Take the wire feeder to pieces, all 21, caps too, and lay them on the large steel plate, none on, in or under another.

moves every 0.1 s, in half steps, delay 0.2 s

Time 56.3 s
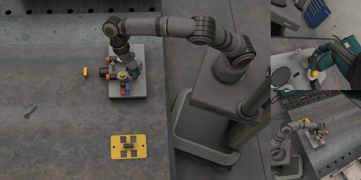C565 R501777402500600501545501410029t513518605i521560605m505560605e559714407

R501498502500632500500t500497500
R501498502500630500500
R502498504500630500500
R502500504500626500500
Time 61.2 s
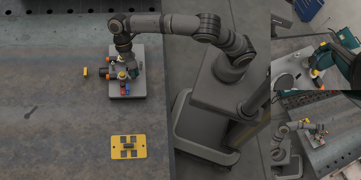C565 R501777402499600500545501411023t513522604i520558605m505558605e561712407

hold
hold
hold
R501484502
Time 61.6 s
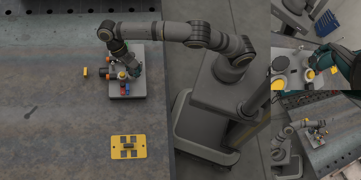C565 R501776402500600500575500433023t513522604i520558605m505558605e556718406

R502472499
R505462487500506500500e512484507
R510466471500516500500
R519480447499528498500
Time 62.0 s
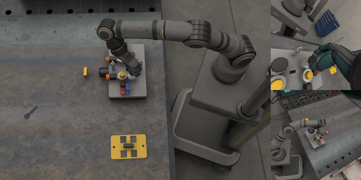C565 R501773402500600500574500433023t513522604i520558605m505558605e556718406

R525500428499536498500
R529516417500542500500
R530524415500544500500
R531528416500544500500
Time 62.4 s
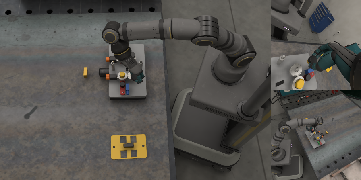C565 R504770391500600500561500421023t513522604i520558605m505558605e561712405

R531532416498544501500
R530536415498544501500
R530538415498542501500
R529542417500542500500
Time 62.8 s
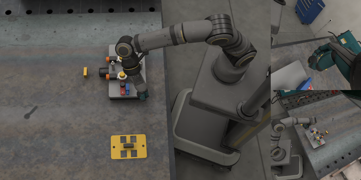C565 R510776376500600500537500407023t513522604i520558605m505558605e570706402

R528544424500540500500
R523546436500534500500
R518548449498526501500e510500480
R510546471
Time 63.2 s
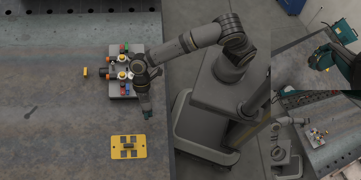C565 R515784360501600500511500401023t513522604i520558605m505558605e577702399

R505544487
R502534499500502500500
R501526502
hold
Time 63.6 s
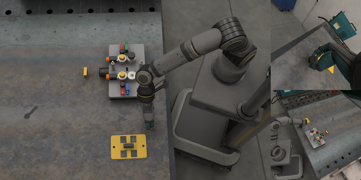C565 R517793355500600500503500400023t513522604i520558605m505558605e577703396

hold
R499500503
hold
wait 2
Rt501516495i498492498m500492497
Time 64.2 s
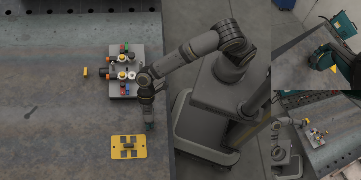C565 R517795355500600500502500400024t513521604i520558605m505558605e576704395

R499500503t500506499i499497499m500497499
Rt500499500i500501500m500501500
Rt500499500i501501500m500501500
R501498502t500499500i501502500m500502500
R501494502t500498500i500502500m500502500
R501484502t500493500i500506500m500506500
R499470503t500489500i500510500m500509500
R496452511500498500500t500491500i500507500m500507500
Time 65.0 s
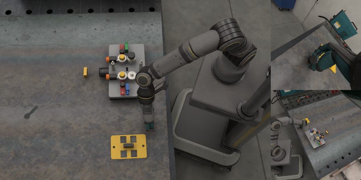C565 R517795355500600500502500400029t513519605i520561605m505561605e576704395

R493438523500496500500t500495500
R483436552500490500500i499501500
R474442579500484500500
R465454599500478500500
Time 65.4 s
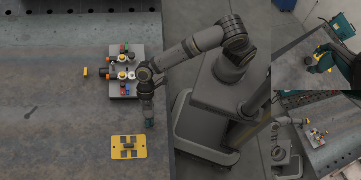C565 R516786357500600500504500400046t513509605i520568605m505569605e579702398

R464462606500478500500
R465468608500478500500
R467474607500478500500e460520515
R468480600500478500500
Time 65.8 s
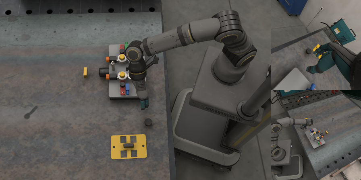C565 R510778374500600500516500401047t513509605i520569605m505569605e576702402

R470486590500480500500
R474492579500484500500
R478498570499486498500
R482508555500490500500
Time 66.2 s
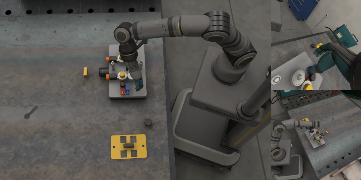C565 R504774392500600500529500404047t513509605i520569605m505569605e569706405

R487516542502492499500
R492514524
hold
hold
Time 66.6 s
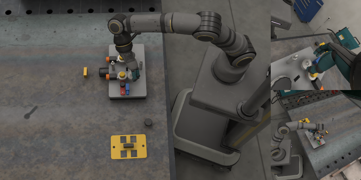C565 R501776401500600500536500407047t513509605i520569605m505569605e563710408

hold
R501512502
R503526501498500501500
R502536499
R500536500
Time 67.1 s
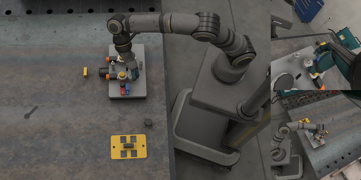C565 R501777402500600500536500407047t513509605i520569605m505569605e562711408

R500530500
R501522502
hold
hold
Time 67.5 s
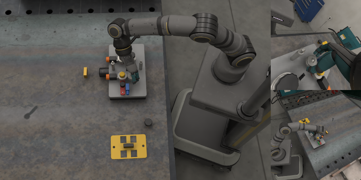C565 R501784402500600500536500407047t513509605i520569605m505569605e561712408

hold
Rt500503500i500497500m500497500
Rt500506500i500495500m500495500
hold
Rt500505500i500496500m500495500
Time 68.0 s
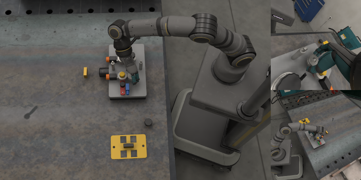C565 R501785402500600500536500407045t513510605i520567605m505568605e560713408

Rt500504500i500496500m500495500
Rt500504500i500496500m500495500
Rt500499500i500496500m500501500
Rt500504499i500499500m500498499
R499500503t501512498i500497500m500495499
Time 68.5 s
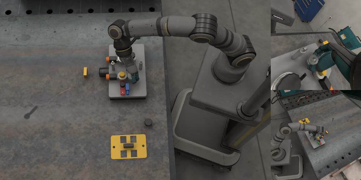C565 R501785402500600500536500407034t513515605i520562605m505562606e560713408

Rt501518496i499494499m500492498
R501498502t501514497i500495499m500494498
R501488502t501514498i499493499m500492498
R501476502m500491498
R501464502t500514497i499492499
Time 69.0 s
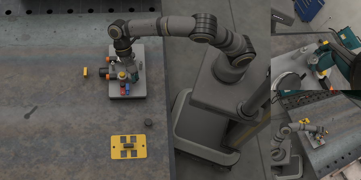C565 R501785402500600500536500407032t513517604i520562605m506562605e560713408

R500460500t500515497
R501454493500502500500t501517496i499492498m499491497e512490492
R501456479500506500500t501519495i499492498m499490497
R501470446500518500500t501520495i499491498
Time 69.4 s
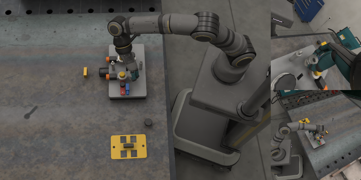C565 R501779402500600500536500407032t513516605i520561606m506561606e562711409

R502492415500528500500
R503514390500534500500
R503528381500538500500
R503538381498538501500
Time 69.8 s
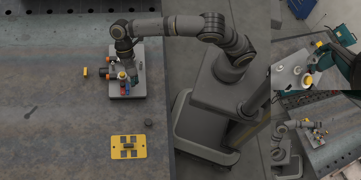C565 R501775391500600500524500403031t513517605i520561605m505561605e566708406

R503544386498536501500
R504546398500534500500e515502462
R503550410500530500500
R503550428498524501500
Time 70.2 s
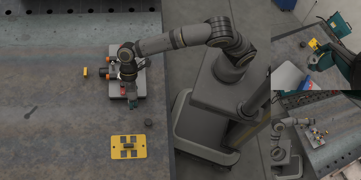C565 R502782369500600500501500400031t513517605i520561605m505561605e570706400

R502552444498518501500
R501550466498512501500
R500546482
R500534496501502502500
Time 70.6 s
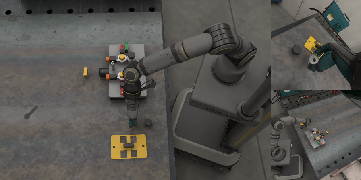C565 R502792356501600500487500401031t513517605i520561605m505561605e571708394

R500524500
R499512503
hold
hold
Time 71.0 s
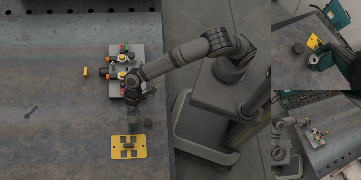C565 R502798354500600500485500401031t513517605i520561605m505561605e569710392

R501500502
hold
Rt500515497i499493499m500492498
R501502502t500505499i500498499m500497499
Rt500499500i500501500m500501500
Rt500499500i500501500
R501500502t500498500i500502500m500502500
R499498503t500498500i500503500m500502500
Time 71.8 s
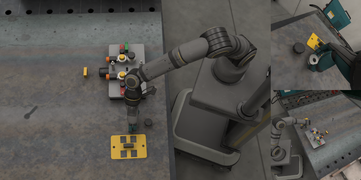C565 R502799354500600500485500401034t513515605i520562605m505562605e569710392

R499494503t500495500i500506500m500506500
R499482503t500495500i500506500m500506500
R500468504
R498452514
R494438529500498500500
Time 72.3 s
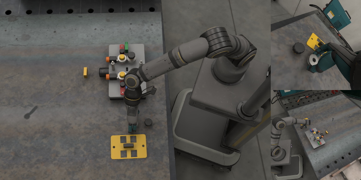C565 R502798354500600500485500401043t513511605i520567605m505567606e569710392

R487432555500496500500
R482432578500494500500
R479438594500492500500e497492526
R479444603499492498500
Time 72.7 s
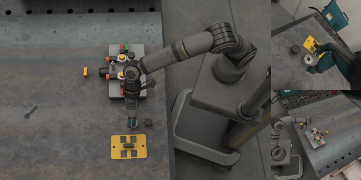C565 R501788359500600500486500401047t513509605i520569605m505569606e571707395

R477452604499492498500
R477458604500492500500
R478464597500490500500
R481470589500492500500
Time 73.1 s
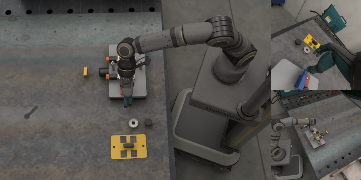C565 R497777376500600500491500400047t513509605i520569605m505569606e570706401

R482480579500494500500
R485488571500494500500
R487500557
R489508543500496500500
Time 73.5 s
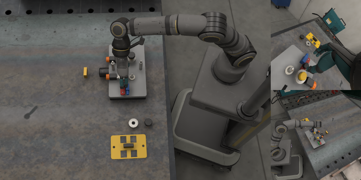C565 R493772393500600500496500400047t513509605i520569605m505569606e566708406

R494510525
hold
hold
hold
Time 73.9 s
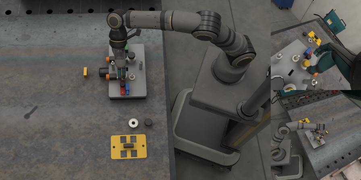C565 R491772401500600500499500400047t513509605i520569605m505569606e563710409

R501512502t500504500i500497500m500497500
R501526502t500506500i500495500m500495500
R501536502501500497500t500506500m500495500
R501534502t500505500i500495500m500495500e489512492
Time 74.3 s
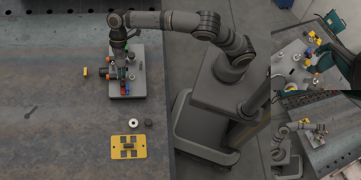C565 R491774402499600500499500400045t513511605i520568605m505568606e563710409

R499528503t500504500i500496500m500495500
R501522502t500504499i500498500m500497499
Rt500501500i500498500m500498500
Rt500504499i500498499m500497499
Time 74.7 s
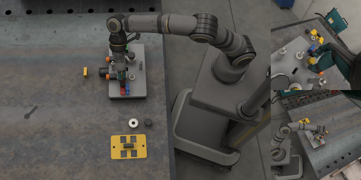C565 R491780402501600500499500400033t513516605i520562605m505562606e561712408

Rt501510498i500494499m500494499
Rt499500500i500499500m501500500
Rt500498501i500501501m500502501
Rt499496501i500500501m500499501
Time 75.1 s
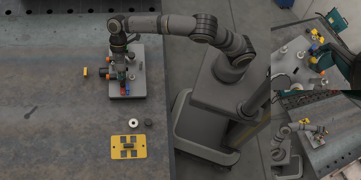C565 R491781402501600500499500400023t513523603i520558605m505558604e560713408

Ri500496500m500495500
Ri500495500
Ri500494500m500495500
Ri500495500m500495500
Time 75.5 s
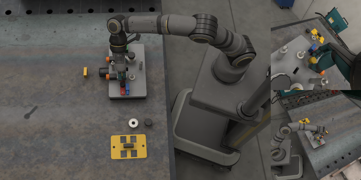C565 R491781402501600500499500400025t513519604i520557605m505556605e560713408

Ri500495500m500499500
R499500503i500496500m500501500
Rt501506499i500497499m500497499
Rt501513497i499494497m500493497
Rt502520494i498491496m499489496
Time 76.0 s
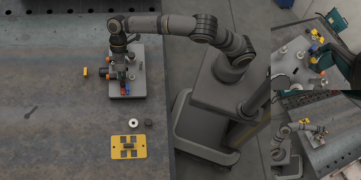C565 R491781402501600500499500400021t512519604i520552606m505554606e560713408

Rt502519494i498490496m499490495
Ri498489497m499489496
hold
R501498506
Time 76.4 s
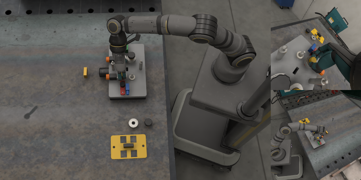C565 R491781402501600500499500400014t513525603i520551605m505552605e560713408

R501496511t501518494
R501494511
R499492512
R501490511
R500488509t501516495i498488495m500488494
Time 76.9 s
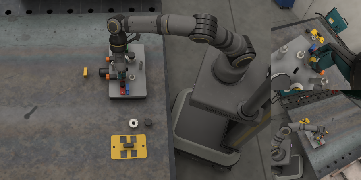C565 R491781402501600500499500400014t513526604i520552606m505552606e560713408

R500488504
R501492502
R501494502
hold
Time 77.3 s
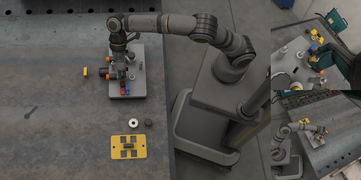C565 R491780402501600500499500400013t513526604i521552606m505553606e561713409

hold
hold
R501486502t502514495i497491497m500490496
R502474499500502500500t501512496i498492498m500491496
